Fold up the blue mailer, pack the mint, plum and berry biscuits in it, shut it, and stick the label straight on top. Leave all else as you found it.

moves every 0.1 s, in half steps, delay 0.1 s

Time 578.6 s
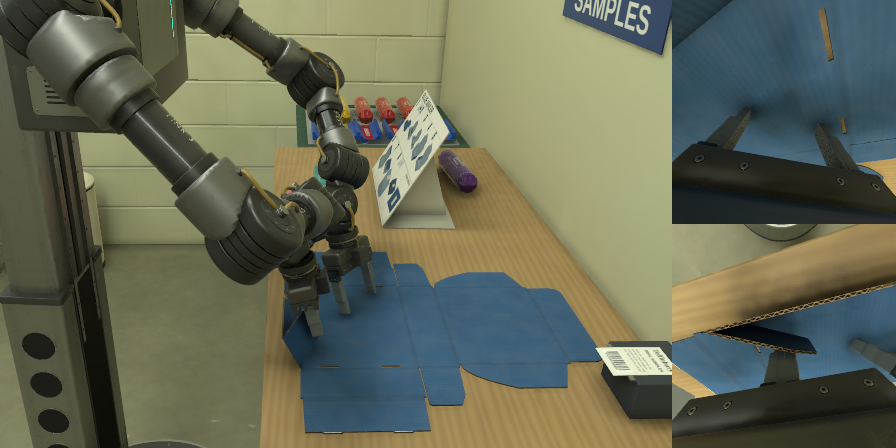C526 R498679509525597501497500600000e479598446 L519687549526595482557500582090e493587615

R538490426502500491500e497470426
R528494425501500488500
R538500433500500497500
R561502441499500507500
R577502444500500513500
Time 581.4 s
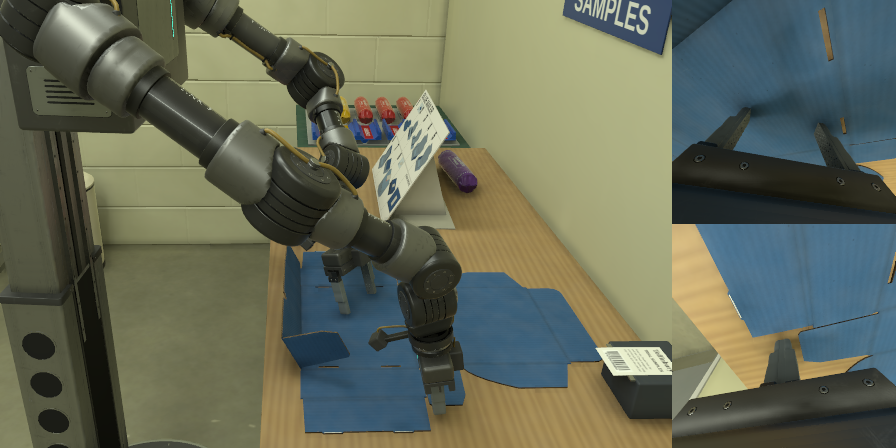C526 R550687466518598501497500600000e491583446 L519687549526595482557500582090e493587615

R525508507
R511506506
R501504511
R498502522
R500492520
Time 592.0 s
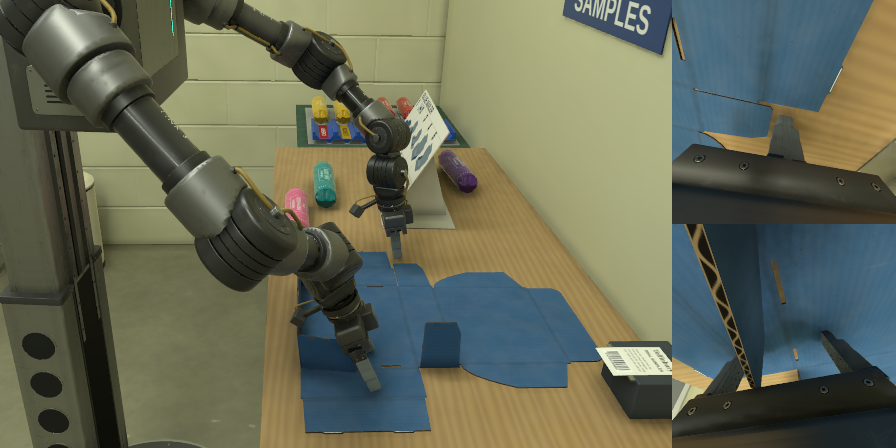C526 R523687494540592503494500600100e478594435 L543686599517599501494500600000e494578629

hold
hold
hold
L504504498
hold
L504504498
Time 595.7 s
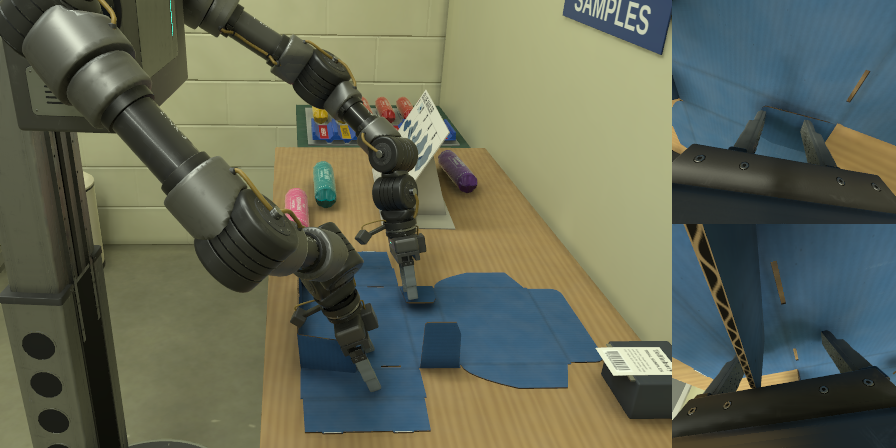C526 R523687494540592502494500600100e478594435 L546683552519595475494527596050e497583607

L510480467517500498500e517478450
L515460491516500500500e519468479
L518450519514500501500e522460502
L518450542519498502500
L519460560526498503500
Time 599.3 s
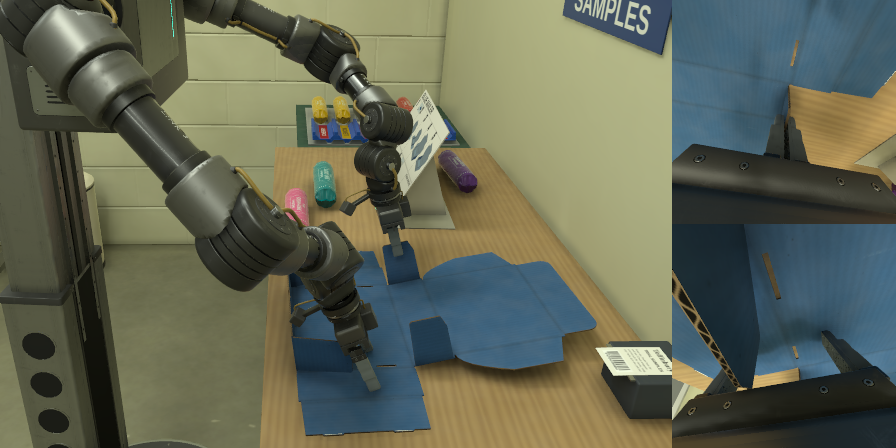C526 R523687494539592503493500600100e478594435 L538668569527596505491497600003e501572616

R506502499
L502502501
hold
hold
R497498500
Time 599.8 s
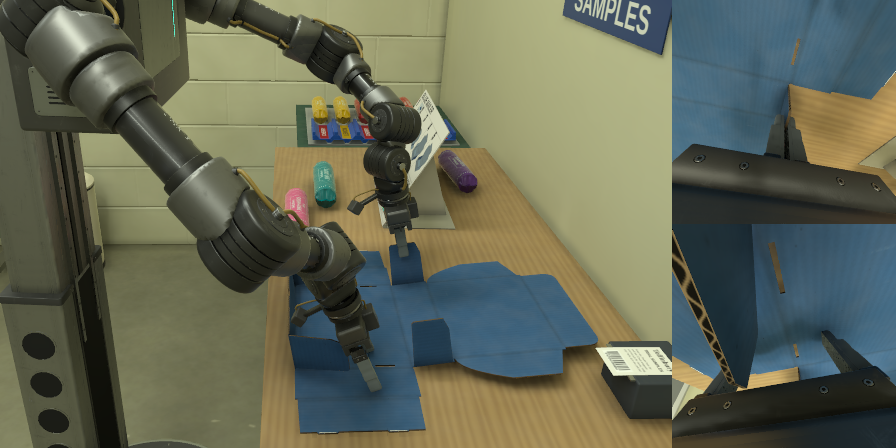C526 R523687494539592503493500600100e478594435 L542668569522597504493498600003e502571615

R496496499 L503500500500500497500
R490496500500500497500
R483498502501502496500
R485506503
R492512501
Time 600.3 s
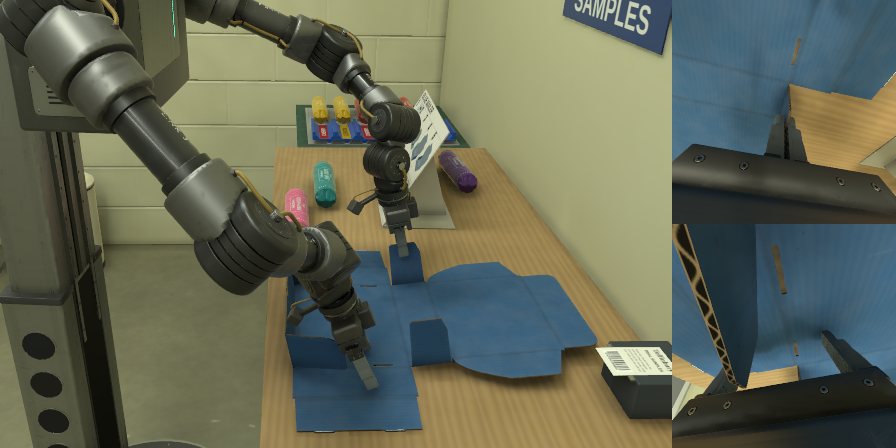C526 R522686494540591503493500600100e477594433 L543668569523597504493498600003e502571615

R499514502
R499514502
R499516502
hold
hold
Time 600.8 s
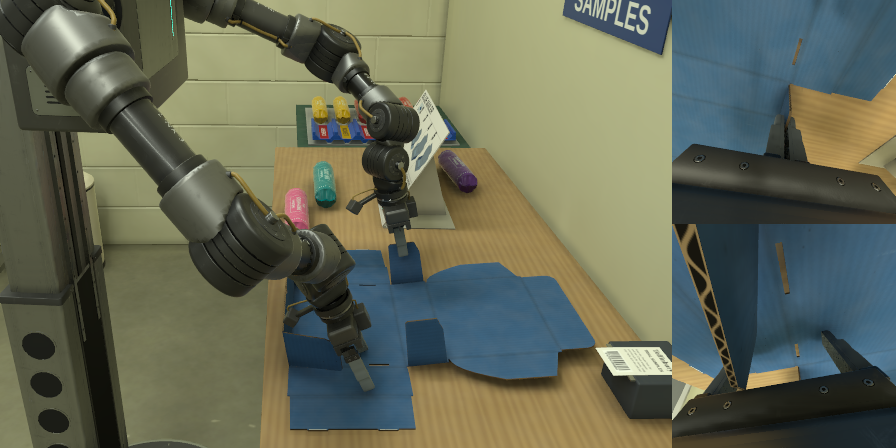C526 R521687494541591503494500600100e476595434 L542668569523597504493498600003e502571615

L489498501498502499500
L475496503498506499500
L460500502498504499500
R501516498 L453504498
L448510495500500500500
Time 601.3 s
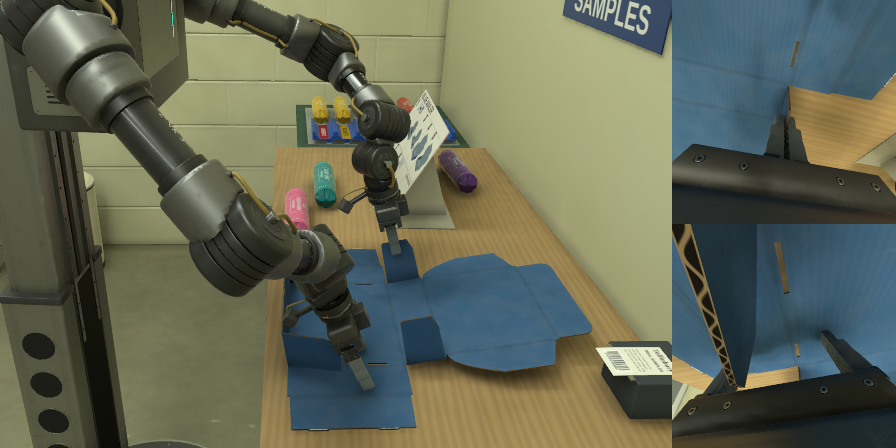C526 R520687494541591504492500600100e476595433 L537667570526596503495498600003e501572619

L446514491501500498500
L443524485503498500500e491522493
L442536483504494501504
L445550482503490500500e479550475
L452558483501488498500e466564486
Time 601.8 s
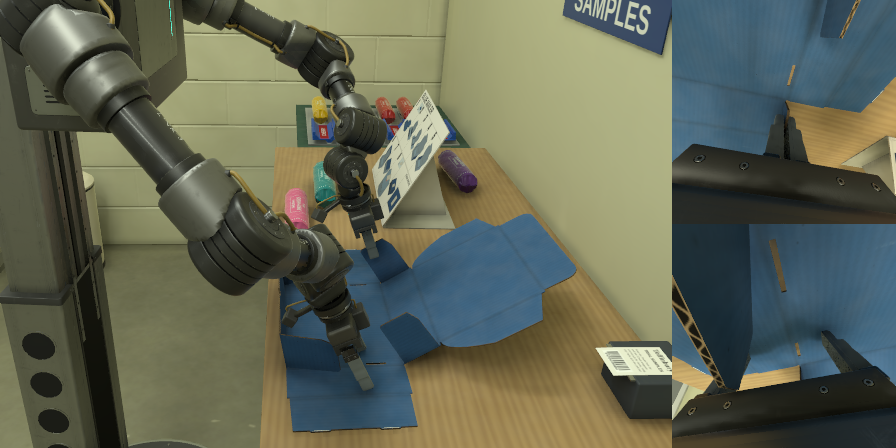C526 R520687494541591504492500600100e476594434 L525670568532594509488494599003e499576618

L463562486498486496504e458568492
L471566488495486493500e453566501
L483562489492488494500e456556511
L493552489491490493504e462544516
R504516498500502500500 L497542490490494497500e471528518
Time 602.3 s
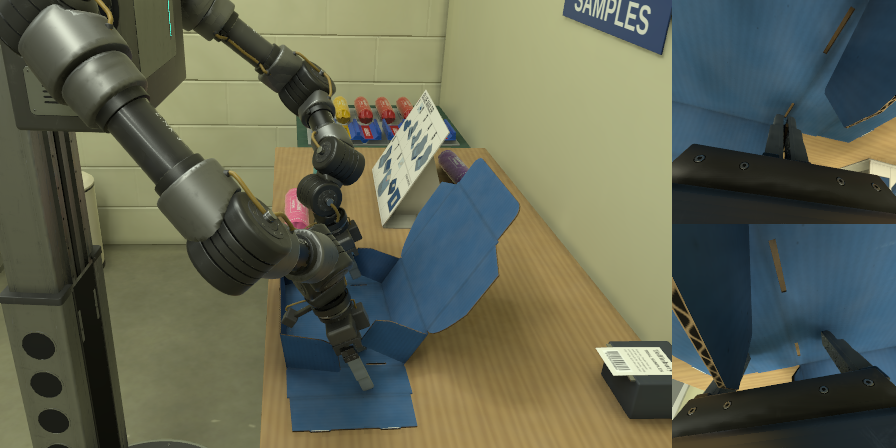C526 R520687494541591503493500600100e476595434 L517681566539591515475495597004e489592615

L498536493490496503500e481518518
L501532496e486510514
L505530497e490508513
L507524498e491506511
L508522499e490506513
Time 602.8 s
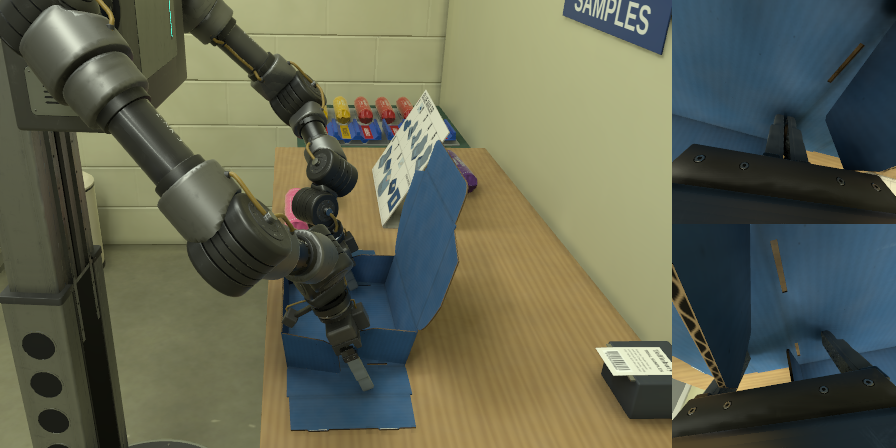C526 R520687494542591503494500600100e476595434 L516686564538591514473497596004e484597616

L507522501494500501500
hold
hold
R503494502500498500500 L507520501496500499508
R508474506
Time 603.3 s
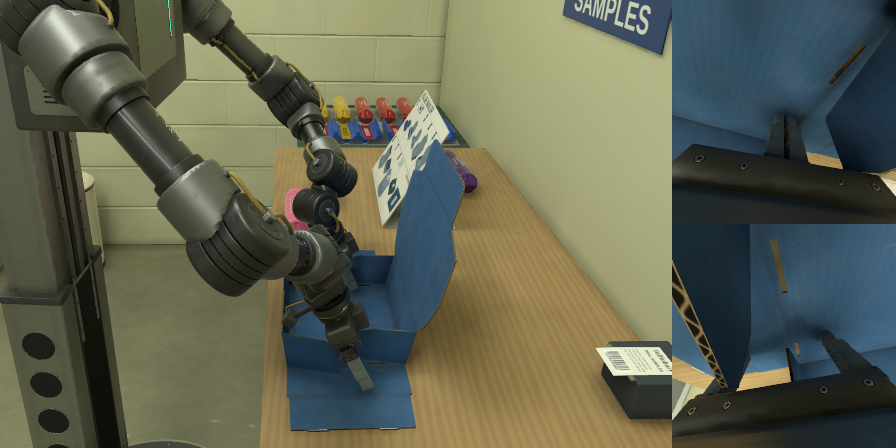C526 R520687494542591503494500600100e476595434 L516687564538592513473497596004e482598616

R533468510501500498500e519484505
R554482512
R561498513
R557510509
R536518506
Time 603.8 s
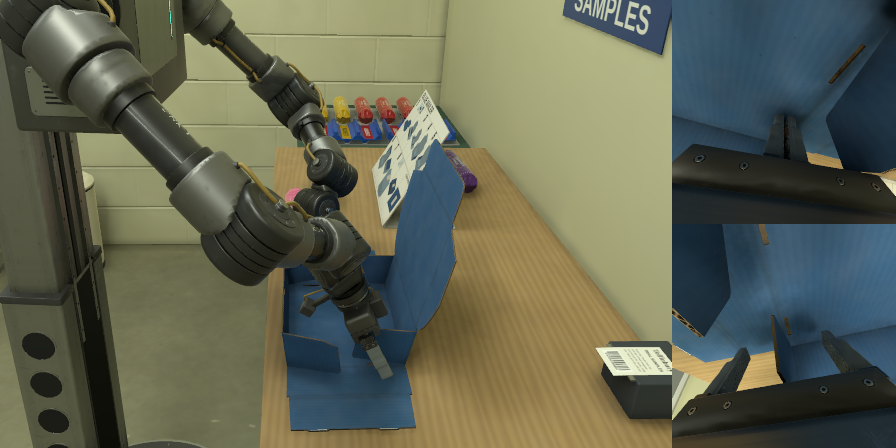C526 R530682497543590503493499600100e480592436 L516687564538592513473498596004e482599616

R517524501
R504524501
R501524498
R500528500
R500532497
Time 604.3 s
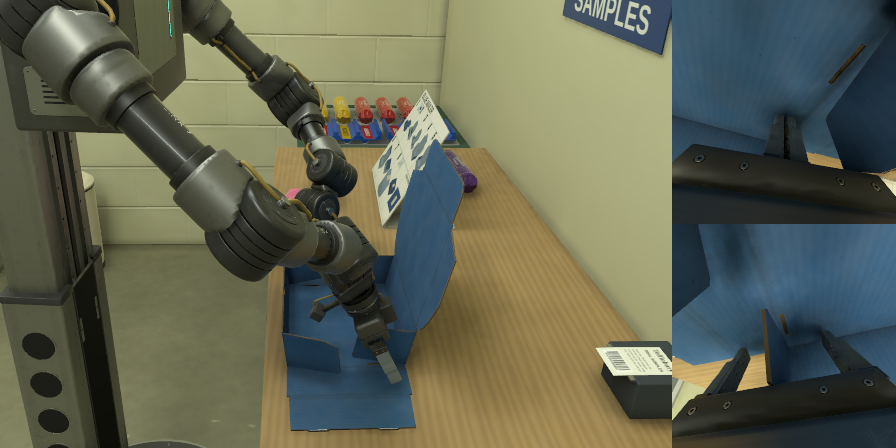C526 R532685497543590504493499600100e481593440 L516687564538592513473498596004e483598616

R500530497498500499500
hold
hold
hold
hold
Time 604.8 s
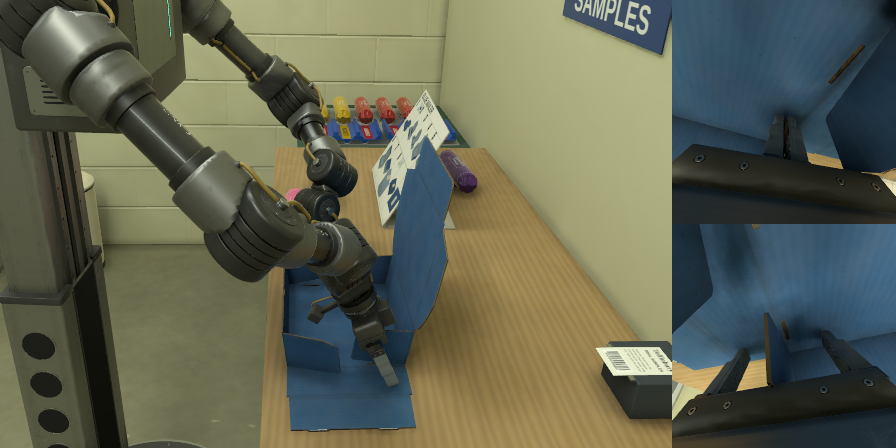C526 R531687497541591503493500600100e480594441 L516687564538592513473498596004e483599616

hold
R508510499 L507518501496500499504
R505502497e502494494
R507486495
R505466494
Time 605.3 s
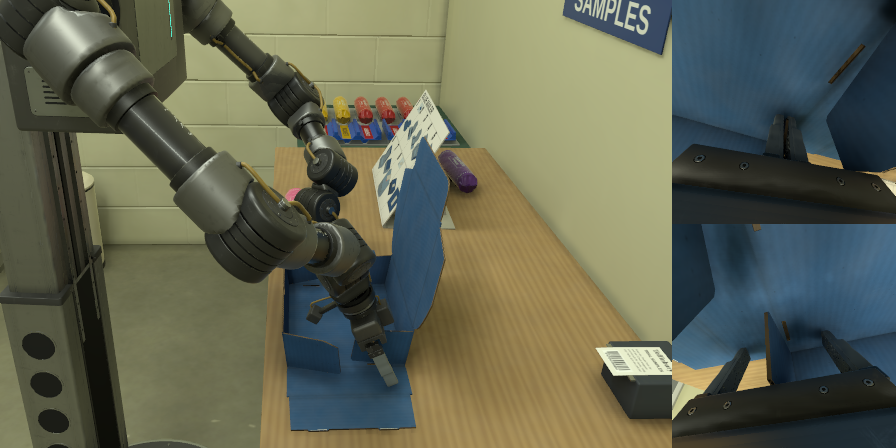C526 R531686497542591503493500600100e481594440 L516687564537592512473498596004e482598617

R496438489499496502500 L507520501497500498500
R485420483496492505495e510466462
R471418472493486509500e512460459
R460432463490480513500e509462459
R445452457488476516495e503468461
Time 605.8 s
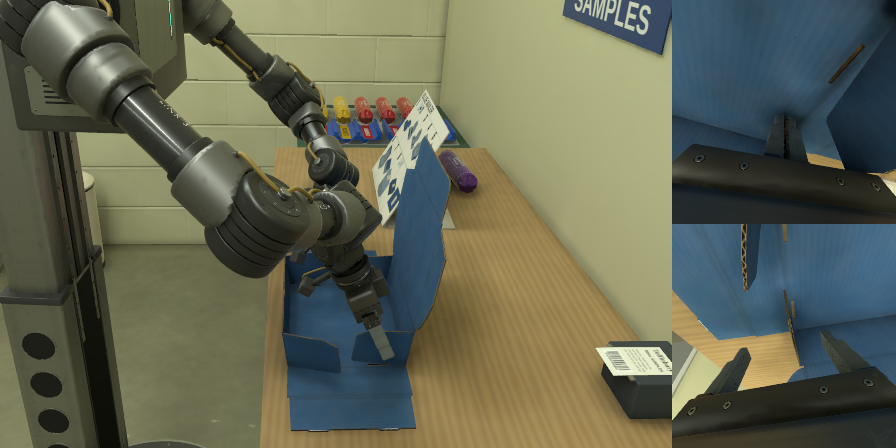C526 R526668492539592503486503599095e482587432 L517687564537592512473498596003e483598617

R431470456488472519495e497474462
R417490460489472517495e489484466
R410508465489474517495
R410528472492476517495
R419546480493478515495
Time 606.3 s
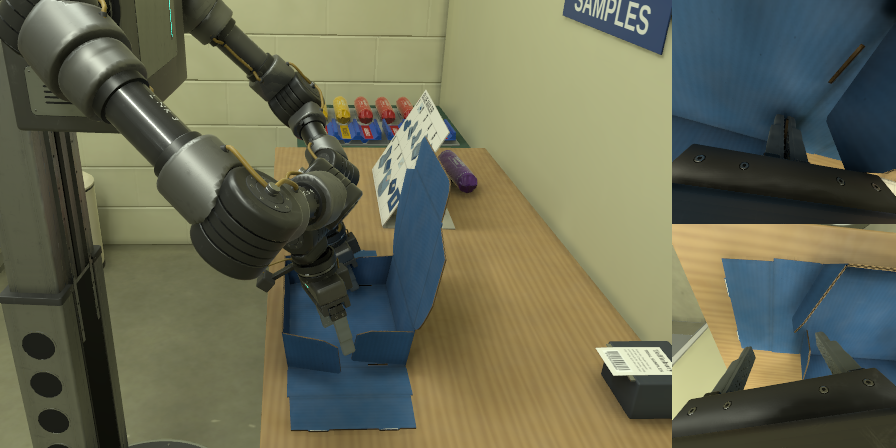C526 R505663482526597502462508592083e480581422 L517687564537592512473498596003e483598617

R442562490494486511495
R471566505497492508495
R500552526497494513495
R537518550497498513500
R545496569499500514495
